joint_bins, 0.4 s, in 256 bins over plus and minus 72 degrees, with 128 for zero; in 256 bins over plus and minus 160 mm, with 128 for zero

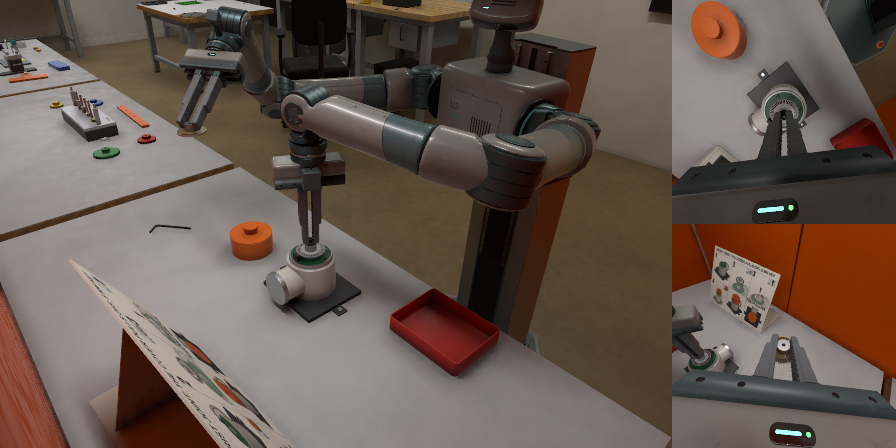R joints 83 28 -41 88 -110 79 8, 794 -102 327, 62 56 -56, 67 -74 0, 22. L joints 103 27 -89 88 -79 97 -47, 649 123 136, 0 0 -100, -94 33 0, 9. Torso joints 604. Base. Camera 1019 852 665, -43 -73 -52, -86 51 0

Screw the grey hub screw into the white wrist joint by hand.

128 128 128 128 128 128 128 0 125 128 133 128 125 131 44 0 128 128 128 128
